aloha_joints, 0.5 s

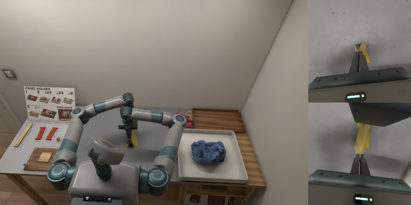R joints 84 21 -80 114 -92 100 -91, 504 -27 133, 0 0 -100, 5 -100 0, 4. L joints 85 11 -79 83 -97 99 75, 638 -17 134, 0 0 -100, 6 -100 0, 4. Torso joints 661. Base. Camera -354 -232 1349, 71 2 -70, 5 -100 2
[1.481, 0.189, -1.379, 1.457, -1.687, 1.732, 1.306, 0.03, 1.465, 0.359, -1.392, 1.983, -1.607, 1.738, -1.582, 0.03, 0.661, 0.000, 0.000, 0.000]

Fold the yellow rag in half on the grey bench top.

[1.491, 0.187, -1.373, 1.455, -1.679, 1.740, 1.307, 0.00, 1.479, 0.358, -1.389, 1.982, -1.592, 1.742, -1.581, 0.00, 0.659, 0.000, 0.000, 0.000]
